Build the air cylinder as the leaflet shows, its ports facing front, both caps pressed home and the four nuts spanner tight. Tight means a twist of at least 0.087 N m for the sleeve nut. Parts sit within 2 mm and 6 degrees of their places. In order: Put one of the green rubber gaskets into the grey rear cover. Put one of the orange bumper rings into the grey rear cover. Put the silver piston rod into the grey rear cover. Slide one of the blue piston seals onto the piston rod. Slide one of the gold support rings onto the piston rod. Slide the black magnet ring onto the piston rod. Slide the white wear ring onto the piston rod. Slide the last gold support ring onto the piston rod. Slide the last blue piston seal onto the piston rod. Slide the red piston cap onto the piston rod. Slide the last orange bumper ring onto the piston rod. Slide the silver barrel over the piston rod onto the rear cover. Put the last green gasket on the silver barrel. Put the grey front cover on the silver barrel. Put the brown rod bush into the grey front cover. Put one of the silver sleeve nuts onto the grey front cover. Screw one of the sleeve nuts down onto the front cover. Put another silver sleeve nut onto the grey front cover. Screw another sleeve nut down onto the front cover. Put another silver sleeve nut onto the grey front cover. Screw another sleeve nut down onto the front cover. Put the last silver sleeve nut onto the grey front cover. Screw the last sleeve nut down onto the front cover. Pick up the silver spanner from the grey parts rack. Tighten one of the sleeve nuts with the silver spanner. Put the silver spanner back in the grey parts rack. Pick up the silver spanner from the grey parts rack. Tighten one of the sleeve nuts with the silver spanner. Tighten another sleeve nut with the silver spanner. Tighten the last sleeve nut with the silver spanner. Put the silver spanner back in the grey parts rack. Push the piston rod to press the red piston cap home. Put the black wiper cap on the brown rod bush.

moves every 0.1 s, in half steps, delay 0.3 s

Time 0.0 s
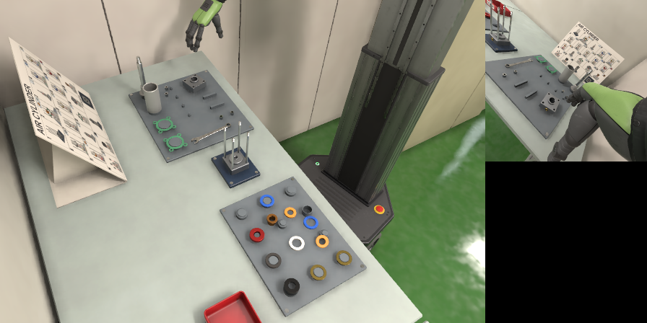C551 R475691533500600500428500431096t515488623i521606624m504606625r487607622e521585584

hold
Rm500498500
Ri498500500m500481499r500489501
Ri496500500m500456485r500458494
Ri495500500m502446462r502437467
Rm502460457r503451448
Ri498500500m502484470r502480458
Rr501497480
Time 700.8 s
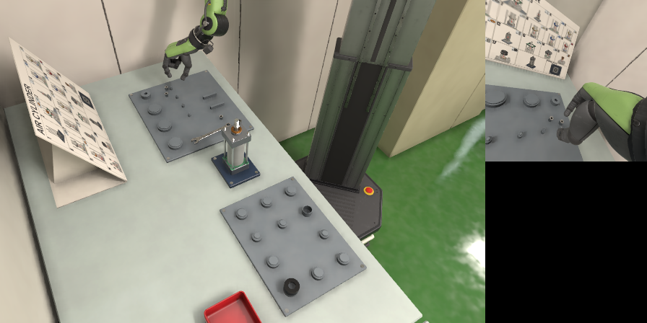C551 R448704504489599496401489510015t515525624i515569625m507543574r490540566e493595538

R489520557500498492500t500499500
R500518545500500494500
R503512530498500496500
R504504514500500497500
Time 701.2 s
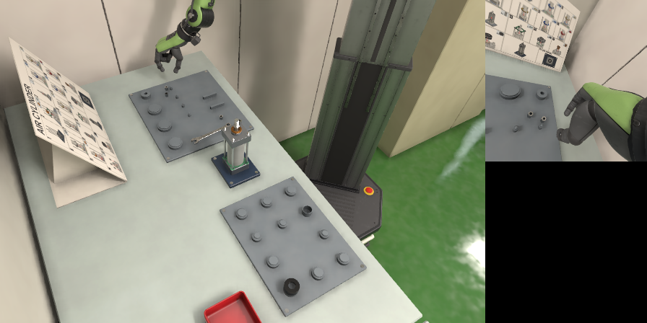C551 R442708518497600497400497506017t515525624i515569625m507543574r490540566e496597541

hold
R500500500
hold
hold
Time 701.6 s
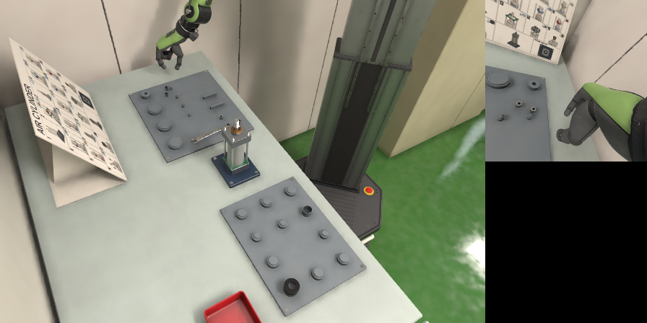C551 R442710523500600496400500506017t515524624i515569625m507543574r490540566e497598543

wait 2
R500500497
hold
R501500499
hold
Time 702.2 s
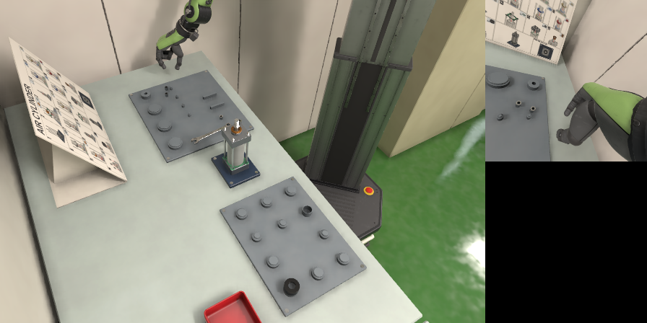C551 R442710523500600497400500506017t515524624i515569625m507543574r490540566e497598543

hold
hold
B500500509
B500500525
R500500497 B500500542
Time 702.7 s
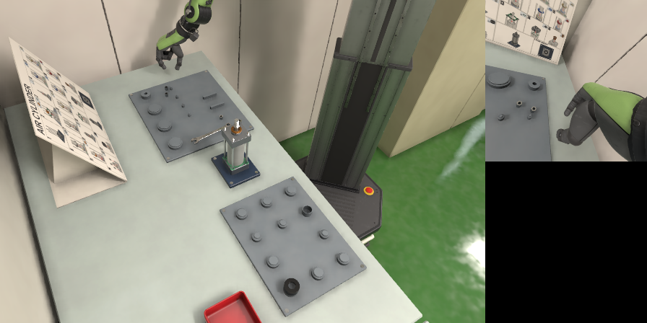C551 R442710523500600497400500506017t515524624i515569625m507543574r490540566e497598543

R500498494 B500500549
B500500544
B500500528
R502500504500500500500
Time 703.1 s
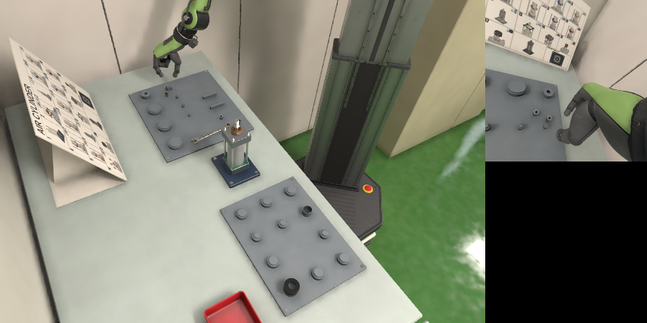C551 R441710506500600496400500496017t515524624i515569625m507543574r490540566e494599532

R500500506
hold
hold
hold
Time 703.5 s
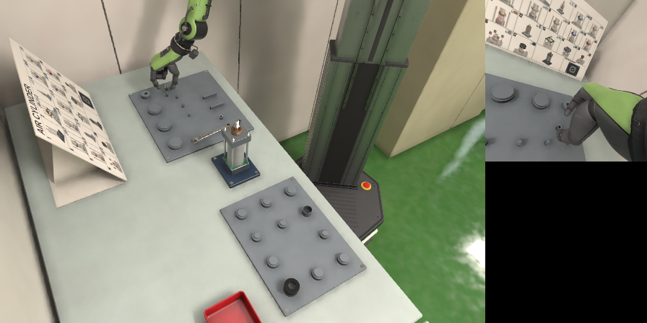C551 R442710497500600497400500490017t515524624i515569625m507543574r490540566e492598525

R501500499
hold
hold
hold
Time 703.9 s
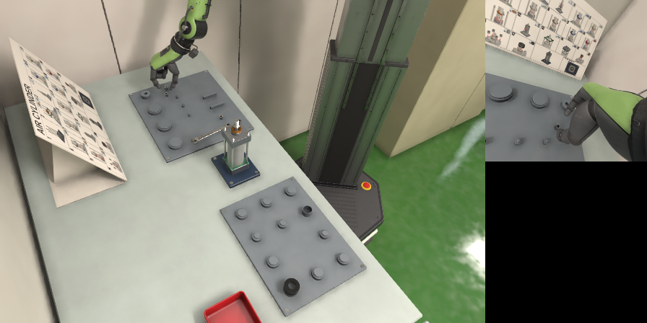C551 R441710498500600497400500491017t515524624i515569625m507543574r490540566e493598526

hold
R499504499500498500500t500501500i500499500
R497510500500496500500t500499500i501500500
R499516501500494500500t501504499i501496499
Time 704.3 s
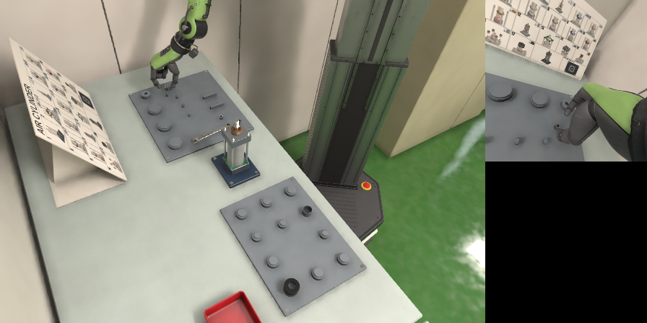C551 R441710498500600496400500491017t515524624i515569625m507543574r490540566e493598526

R500520500500492500500t500502500i500498500
R500522500500492500500t500506499i500494499
R499520499500492500500t500500501i500500501
R499518499500494500500t500505499i500495499
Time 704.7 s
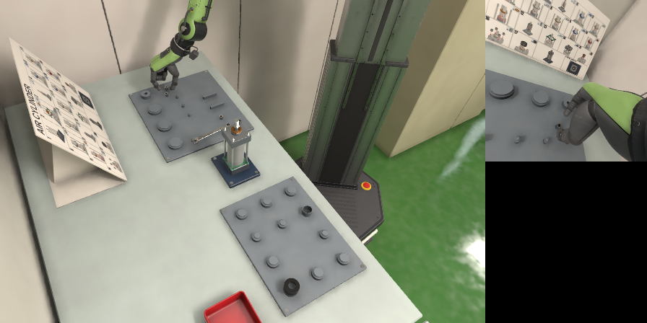C551 R441713498500600497401500487014t515526624i516567625m507543574r490540566e495603528

R501518499500494500500t500498501i500502501
R501514499
R500510500500496500500
Rt500499500
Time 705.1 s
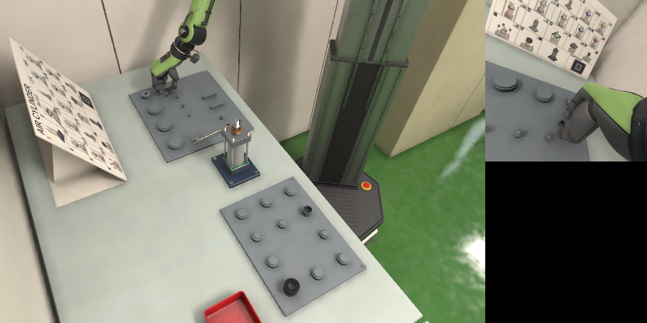C551 R441717498501600497402500482009t515529624i515564625m507543574r490540566e498609529

R500502500
Ri499501500
hold
Rt500504500i500496500
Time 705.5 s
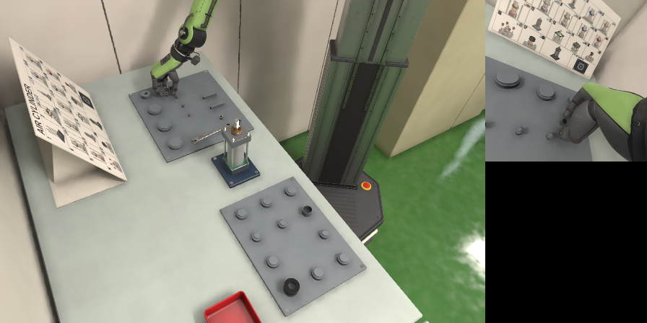C551 R441719498500600496402500480013t515527624i515566626m507543574r490540566e499611529

Rt500505500i500495500
Ri501494500
Rt500504500i501493500
Rt500504500i501494500
Rt500504500i501493499
Rt500504500i501492499
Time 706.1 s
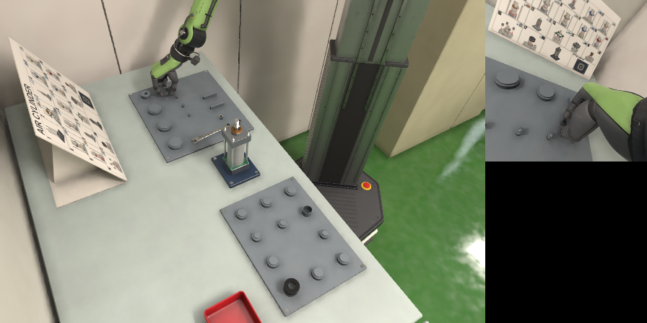C551 R441718498500600497402500480006t515531624i515562626m507543574r490540566e499611529

Rt500501500i500496500
Rt501504498i501495498
Rt501507498i502492497m500500497r500500497
Ri501493497
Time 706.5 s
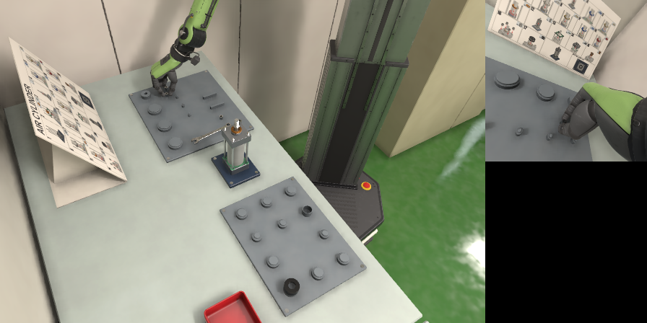C551 R441718498500600496402500480001t515534625i516557626m507543574r490540566e499611529

Rt500509498i501492498m500500497r500500497
Rm500500497r500500497
Rt501508498m500500497
Ri501492497m500500497r500501497
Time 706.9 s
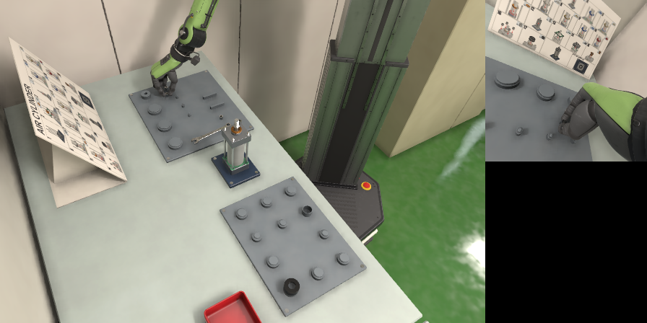C551 R441719498500600496402500480000t515535624i517555626m507543572r490540563e499611529

hold
R501498501500504500500m500500497r500501498
R501492501500506500500
R501486501500506500500
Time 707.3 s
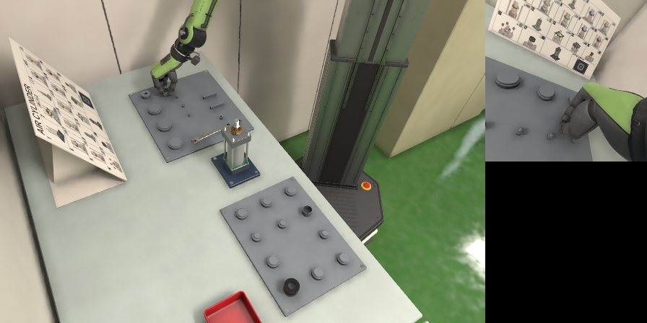C551 R441718498500600496402500480000t515535624i516555626m507543568r490541559e499611529

R501482501500506500500m500501499r500501499
R500478500500506500500
R500476500500508500500
R500472500500508500500
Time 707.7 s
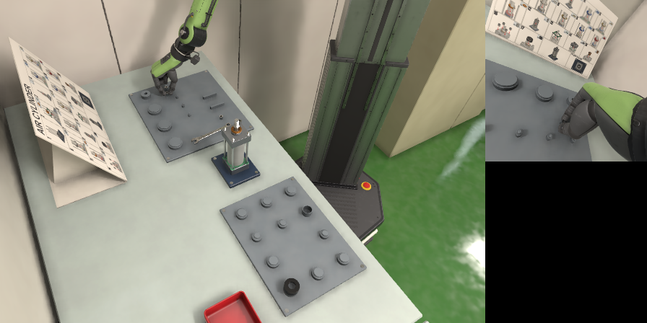C551 R441717498500600496401500483000t515535625i516555626m507543565r490542558e498609529

R501474501500508500500
R503484500
R503494500500502500500
R501498501
